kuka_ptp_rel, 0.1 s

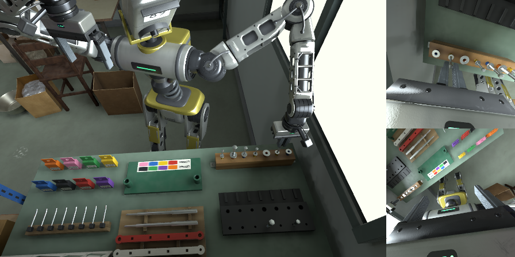R joints 137 20 -77 88 -41 115 -94, 274 -52 544, 0 0 -100, 0 -100 0, 110. L joints 45 136 -88 123 103 -49 5, 112 527 148, 0 0 -100, 38 -93 0, 10. Torso joints 450. Base. Camera 634 390 881, -54 -24 -81, -33 94 -6

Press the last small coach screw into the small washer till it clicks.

L: PTP_REL {A1 -0.08, A2 -0.34, A3 -0.21, A4 -0.13, A5 -0.24, A6 0.28, A7 0.20}
L: GRIP(0.2)
